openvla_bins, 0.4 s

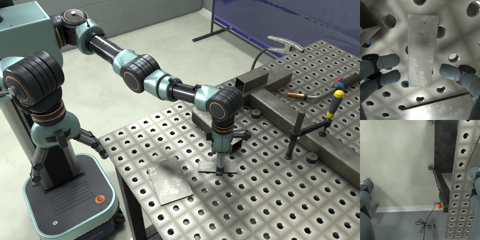R -241 99 666, 0 72 69, 83 -39 40, 126, tips 0 -75 146, 12 74 147, -12 74 147. L 116 128 928, 1 72 69, -5 69 -72, 48, tips 0 33 130, 12 -32 130, -12 -32 130. Camera 763, -1 -72 -69

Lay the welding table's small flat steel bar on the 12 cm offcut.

128 128 128 128 128 128 255 128 128 128 128 128 128 128 128 128 127 133 132 128 128 128 97 128 128 128 128 128 128 128 128 128
